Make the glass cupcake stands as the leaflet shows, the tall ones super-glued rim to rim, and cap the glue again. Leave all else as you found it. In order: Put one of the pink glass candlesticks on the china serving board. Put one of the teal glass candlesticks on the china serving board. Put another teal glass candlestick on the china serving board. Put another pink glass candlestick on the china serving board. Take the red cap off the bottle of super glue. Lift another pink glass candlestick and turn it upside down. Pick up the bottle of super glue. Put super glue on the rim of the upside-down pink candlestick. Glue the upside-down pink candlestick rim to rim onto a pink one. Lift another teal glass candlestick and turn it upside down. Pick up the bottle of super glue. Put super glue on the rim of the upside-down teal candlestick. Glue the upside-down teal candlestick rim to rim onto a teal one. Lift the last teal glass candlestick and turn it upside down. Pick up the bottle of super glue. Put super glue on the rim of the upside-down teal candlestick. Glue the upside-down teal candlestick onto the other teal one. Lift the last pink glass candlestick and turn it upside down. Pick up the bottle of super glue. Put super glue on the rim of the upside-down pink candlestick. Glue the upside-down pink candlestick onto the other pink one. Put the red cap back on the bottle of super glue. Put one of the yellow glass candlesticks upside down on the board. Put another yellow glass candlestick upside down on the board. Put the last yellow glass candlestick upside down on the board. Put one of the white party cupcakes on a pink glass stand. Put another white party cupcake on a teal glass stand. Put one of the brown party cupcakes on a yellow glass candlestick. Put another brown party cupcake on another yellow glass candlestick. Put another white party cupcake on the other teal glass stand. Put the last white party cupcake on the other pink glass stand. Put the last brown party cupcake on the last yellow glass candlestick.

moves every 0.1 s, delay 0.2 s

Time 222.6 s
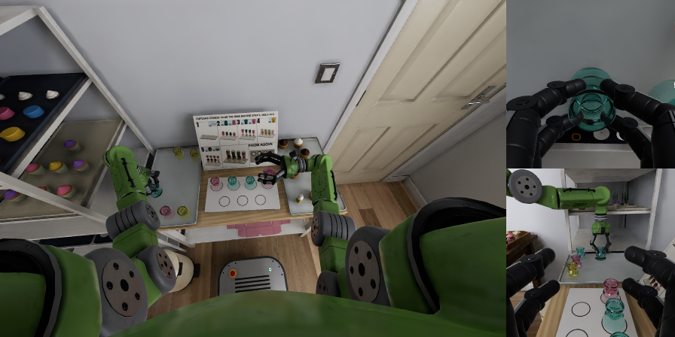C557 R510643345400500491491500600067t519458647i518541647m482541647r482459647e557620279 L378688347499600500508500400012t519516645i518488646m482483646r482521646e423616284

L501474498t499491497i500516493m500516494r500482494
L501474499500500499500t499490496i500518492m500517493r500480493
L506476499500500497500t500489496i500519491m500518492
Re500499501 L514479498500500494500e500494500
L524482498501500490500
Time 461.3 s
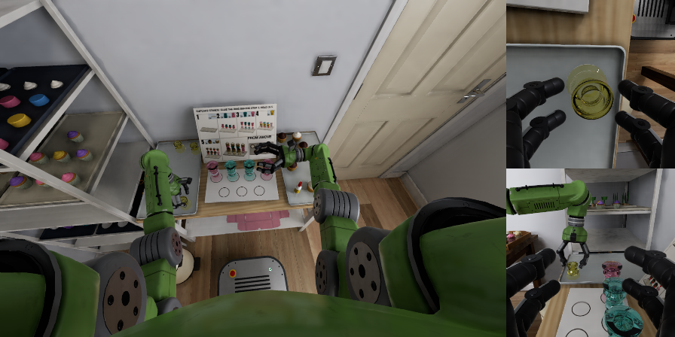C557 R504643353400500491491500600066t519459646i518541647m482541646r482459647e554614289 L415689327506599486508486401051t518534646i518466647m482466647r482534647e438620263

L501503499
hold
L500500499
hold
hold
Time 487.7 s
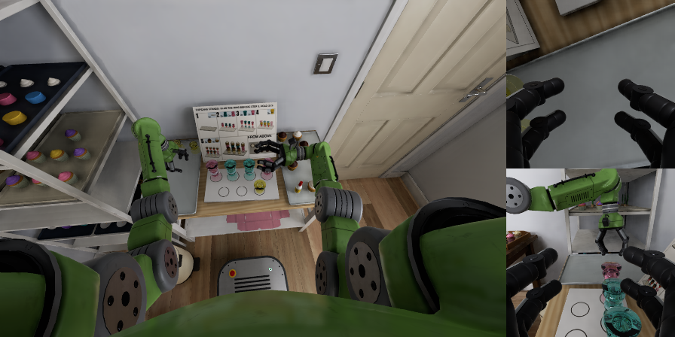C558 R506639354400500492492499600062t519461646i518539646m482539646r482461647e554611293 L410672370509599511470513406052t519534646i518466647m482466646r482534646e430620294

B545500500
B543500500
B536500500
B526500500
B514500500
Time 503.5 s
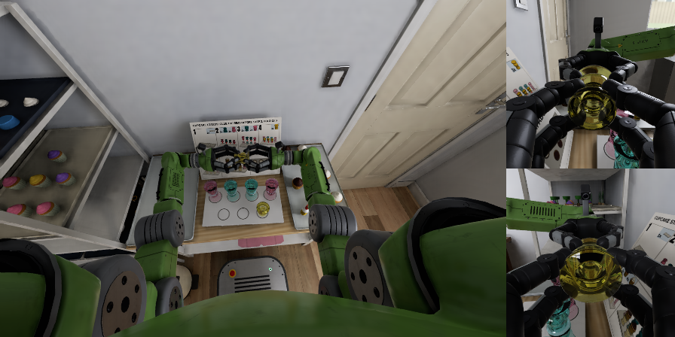C557 R492638350400501499499500600030t518476646i518522646m482520646r482481646e550612279 L484638352600501509509501400016t519518645i518486646m482486645r482519646e440616274

Lt500518501i500478501m500478501r500517501
Lt500516501i500476501m500477501r500519501
Lt500507500i500488500m500488500r500510500
Lt500502500m500496500
hold
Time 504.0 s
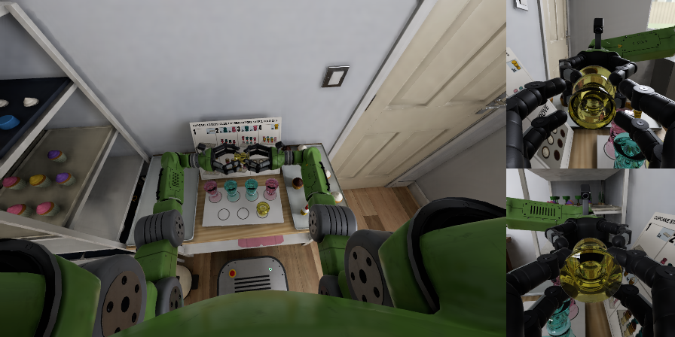C557 R493638351400501500500499600030t518476646i518522646m482520645r482481646e550612279 L483638352600501509509501400057t519536646i518463646m482463646r482536647e440615274

Li500501500
hold
Rt500512496i500482494r500517494
R500499499
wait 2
R502499499 L499499499
R504499499e501505500 L496499499e499499502
R506499499 L494499499
R508499500 L492498498
R509499500 L490498498
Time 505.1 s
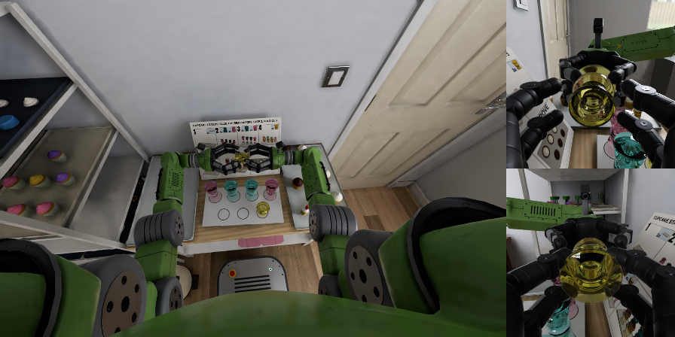C557 R494638351400501500500500600030t519476646i518522646m482520645r482481646e550613278 L482638352600501509509501400056t519536646i518464646m482464646r482536647e439615274

R509500499501499499500 L489499498
R508500497503498498500 L489500498
R505499495505496496500 L489500498
R501499491507493493500 L488500499500500501500
R499498488509490491500 L485500500500499504500
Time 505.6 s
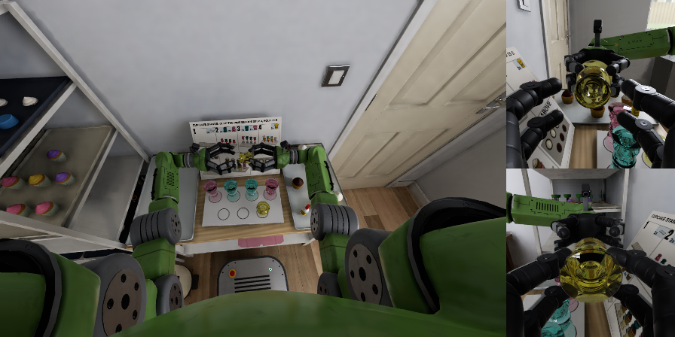C557 R498638350400503498498497600030t519476646i518522646m482520645r482481646e552612280 L477637352600501509509501400056t519536646i518464646m482464646r482536647e437614275

R497498486511489490500 L480500501500499508500
R496498486512488490500 L475499503500499511500
R495498486512488490500 L472498505500499515500
R495499486512488490500 L469498506500499518500
R496499485512488489500 L468499507500499519500
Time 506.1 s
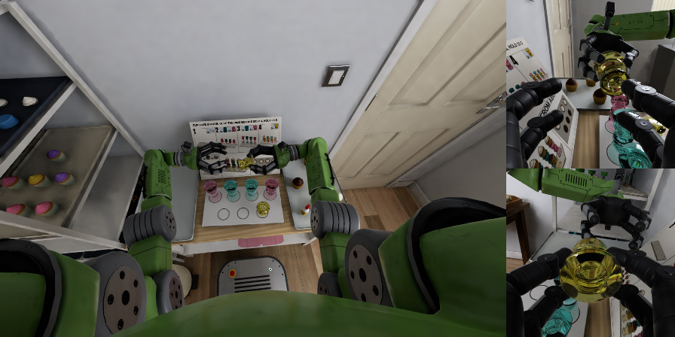C557 R497638344404521482478481596030t519476646i518522646m482520645r482481646e550609280 L466638353598513511511502401056t519536646i518464646m482464646r482536647e433611276

R496499485512488489500 L468499507500499520500
R496500485512488489500 L468498507500498520500
R496500485512488490500 L468498507500498520500
R496499485512488490500 L468499506500498520500
R496498485512488489500 L469499507500498520500
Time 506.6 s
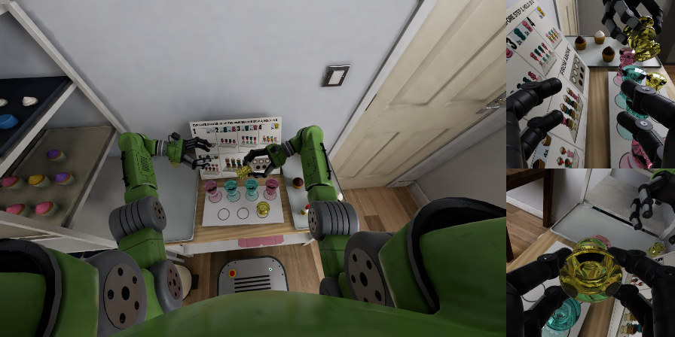C557 R495639336416545470453468582030t519476646i518522645m482520645r482481646e548606278 L449639357588546513512505401056t519536646i518464646m482464646r482536647e428604280

R496499484511488489500 L469500507500499520500
R496499485511488490500 L469502508499499519500
R496501485512488490500 L470504510500498519500
R496502486512488489500r500516495 L471507512500498519500
R496504486512488489500 L471510513500498519500
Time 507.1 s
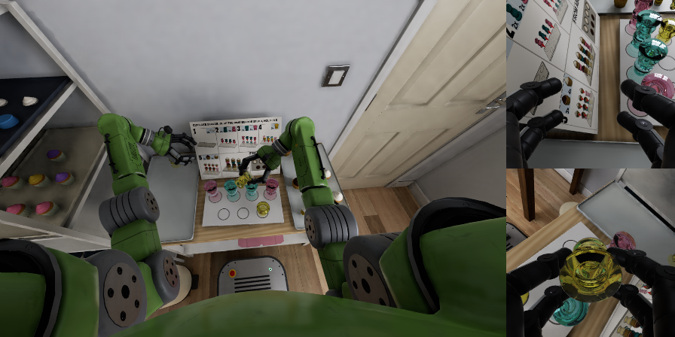C557 R494640328436569466429463559030t519476646i518522645m482520645r482481646e544604274 L429641363564576515512509401056t519536646i518464646m482464646r482536647e425600285

R496506486511488490500 L471511514500498519500
R497509486511488490500 L472513515500499519500
R497509487512488490500 L472514516501499519500
R496508487512488489500 L471515515501498519500
R495508486512488489500 L472516515501498519500
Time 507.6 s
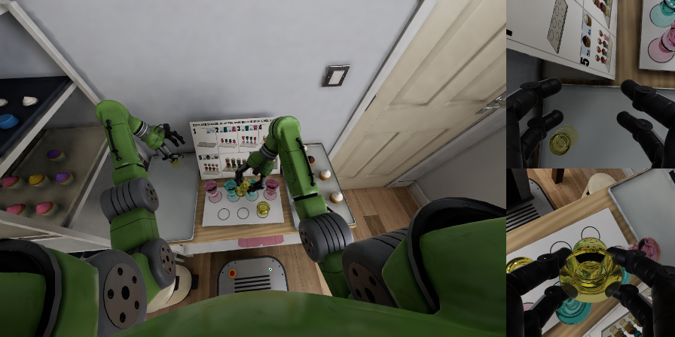C557 R492644322456585471413467537030t519476646i518522645m482520645r482481646e541608268 L414647370539591515511511401056t519536646i518464646m482464646r482536646e423601292

R496509485511488490500 L473515515501498519500
R496509486511489490500 L475515514500499517500
R497509486512489489500 L478516513500499515500
R496509487512488490500 L484518511501499512500
R497510487511488490500 L490519508501499509500
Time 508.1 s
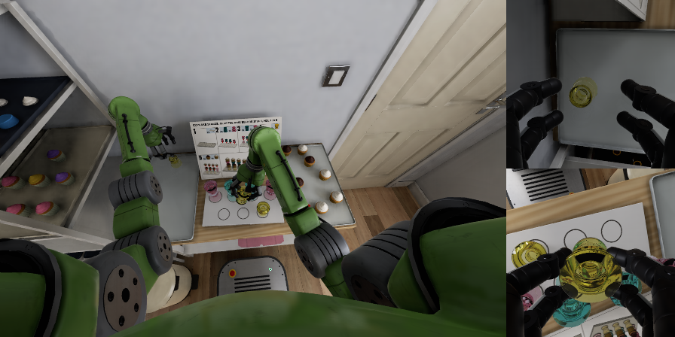C557 R491650316479596484403480511030t519476646i518522645m482520645r482481646e540613261 L398656378509599515509514401056t519536646i518464646m482464646r482536646e423603298

R497511489510490491500 L495519505501500506500
R497514491508493493500 L499519503
R498518495505495496500e501511495 L501520502e501503501
R500522499502497498500 L501520503
R501524501501499499500 L501518503
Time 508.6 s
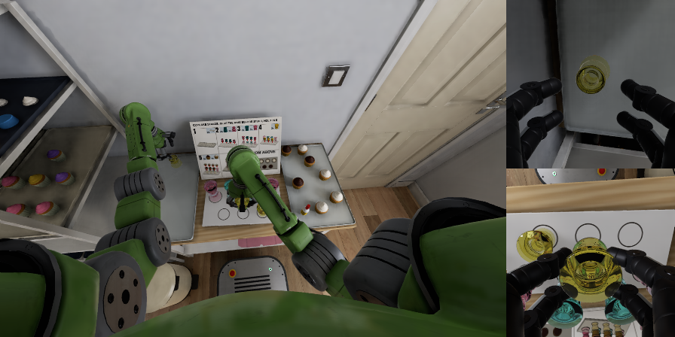C557 R489657311496600500400496491030t519476646i518522645m482520645r482481646e540620257 L393666382498599515508515401056t519536646i518464646m482464646r482536646e424605300

R501524502 L502516501
R501523501 L501512500
R501521501 L501507500
R501518501 L501503500
R502516500
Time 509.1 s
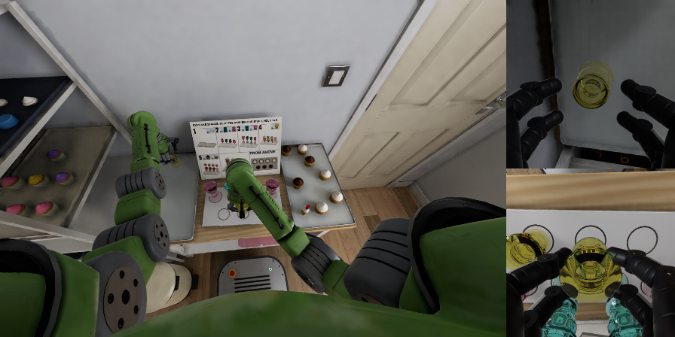C557 R489670312498600501401498490030t519476646i518522645m482520645r482481646e540626256 L393675383498599515508515402056t519536646i518464646m482464646r482536646e423605301

R501513499
R501510499
R500507498
R501504499
hold
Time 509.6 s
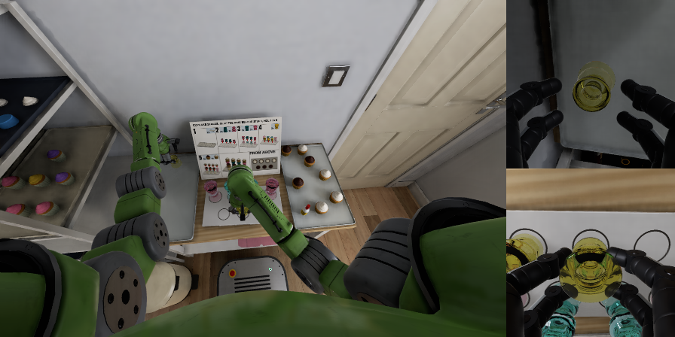C557 R489678313498600501401498490030t519476646i518522645m482520645r482481646e541629256 L393676383498599515508516402056t519536646i518464646m482464646r482536646e423605301

hold
hold
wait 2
L502498498
hold
hold
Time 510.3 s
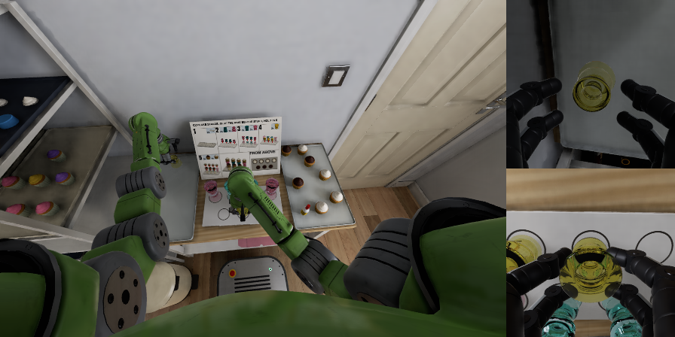C557 R489678313497600501401498490030t519476646i518522645m482520645r482481646e541630256 L393676383498599515508516402056t519536646i518464646m482464646r482536646e423606301

L501498499
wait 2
R500500499
R500501499i501482494m501484494r501515495
R500502498
R501503498
R501503499
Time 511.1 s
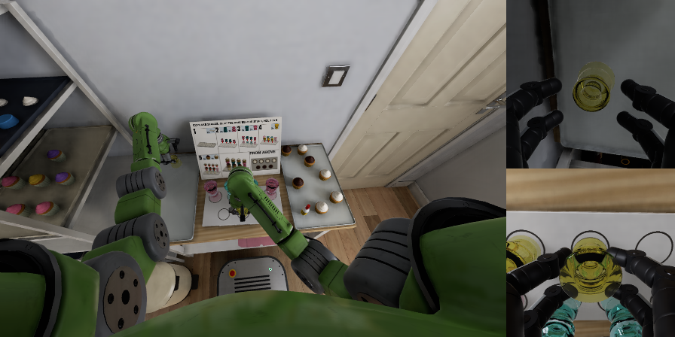C557 R489679313498600501401498490029t519476646i518522645m482520645r482481646e541630256 L393676383498599515508516402056t519536646i518464646m482464646r482536646e423606301

R501502499
R501501499
R501501499
R501501499
R501501499
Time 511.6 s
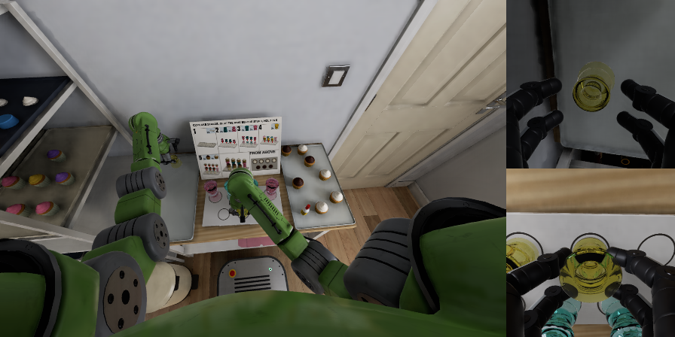C557 R489681312498600501401498490029t519476646i518522645m482520645r482481646e541630255 L393676383498599515508516402056t519536646i518464646m482464646r482536646e423606301

R501501499
R500501499
R500502499
R501502499
R501499499i501482494m501484494r501514496
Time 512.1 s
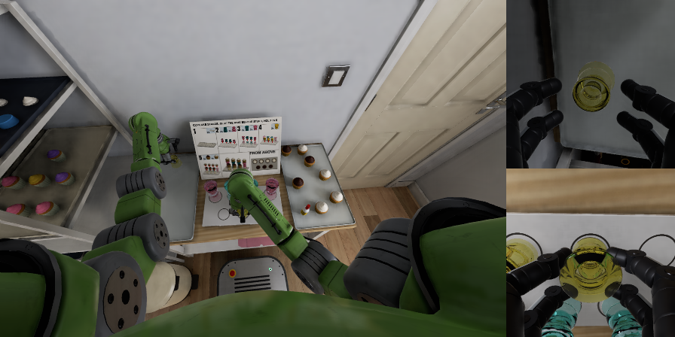C557 R489681312498600501401498490029t519476645i518522645m482520645r482481646e541631255 L393676383498599515508516402056t519536646i518464646m482464646r482536646e423606301

hold
hold
hold
hold
hold
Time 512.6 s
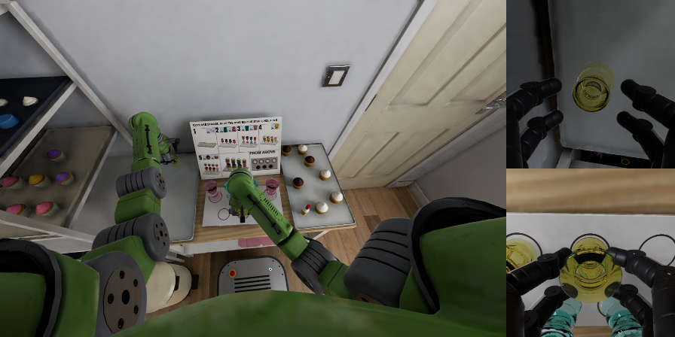C557 R489681313497600501401498490029t519476645i518522645m482520646r482481646e541631255 L393676383498599515508516402056t519536646i518464646m482464646r482536646e423606301

R501500500t499509497i501487496m501488496r501511497
Rt500503499i500495499m500496499r500504499
Rt500499500i500501500m500501500r500499500
Rt500499500i500501500m500501500
Rt500498500i500502500m500501500r500498500
Rt500498500i500502500m500502500r500497500
Rt500494500i500506501m500507500r500491501
Rt500486501i500514501m500517500r500481501
Ri500518501m500517500r500481501
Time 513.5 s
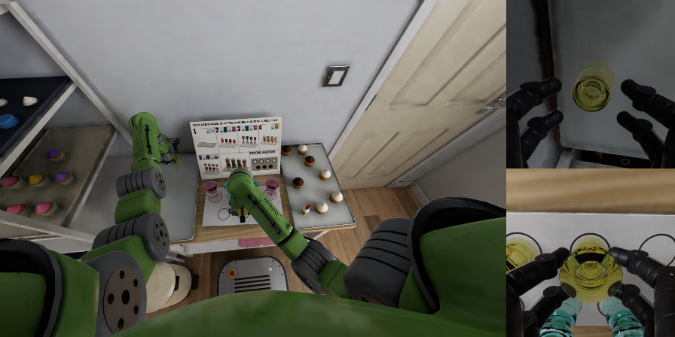C557 R489682313498600501401498490035t519473646i518524645m482523646r482478645e541631256 L393676383498599515508516402056t519536646i518464646m482464646r482536646e423606301

Rt499493500i500512500m500511500r500488500
Rt499499500i500504500r500496500
hold
hold
hold
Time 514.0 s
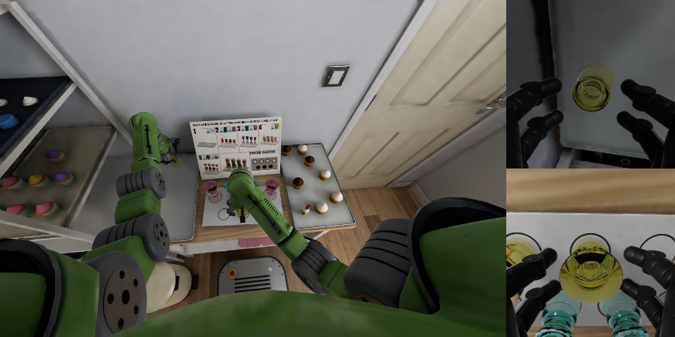C557 R489682313497600501401498490062t518461646i518539646m482539646r482461646e541631256 L393676383498599515508516402056t519536646i518464646m482464646r482536646e423606301

R501498499 L501500499t500499500i500502500m500502500r500498500
R501497499 L501501499t500494500i500509499m500509499r500491499
R501495499 L501503500t500499500i500502500m500502500r500498500
R501493499 L500505500t500493499i500509499m500509499r500490499
R501491499 L500507500t500501500i500497500m500497500r500503500
R501491499 L500508500
R501490499 L501509500i500495501m500495501r500505501
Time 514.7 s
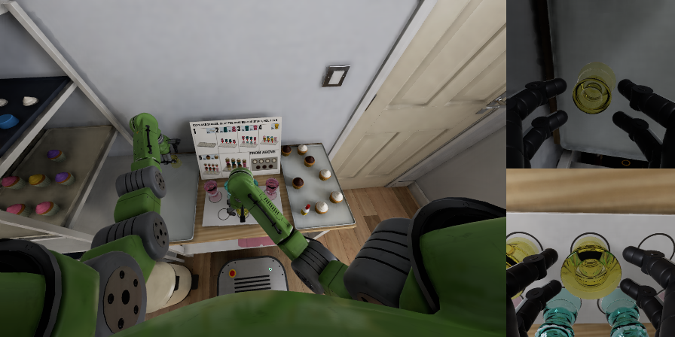C557 R489679313497600501401497490062t518461646i518539646m482539646r482461646e541630256 L393678384498599515508515402045t519531646i518471646m482470646r482530646e423605302

R502489499 L501508500
R502487499 L502508499
R501485498 L501505500
R501482498 L501504500
R501480497 L501501500
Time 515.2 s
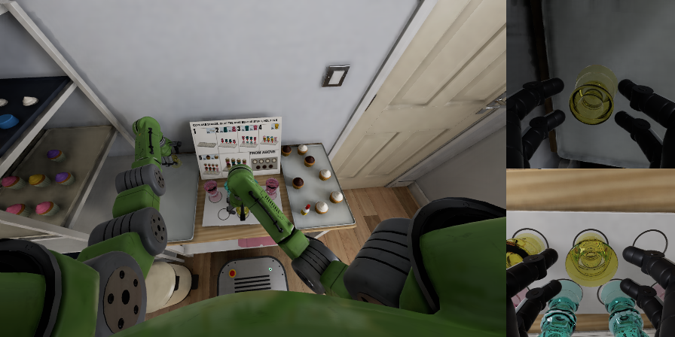C557 R489673312497600501401497490062t518461646i518539646m482539646r482461646e541627256 L393683384498599515508515402052t519534646i518466647m482465647r482534647e423605304

R501477498
R501477497
R501479497 L501499499
R501483498
R501488498
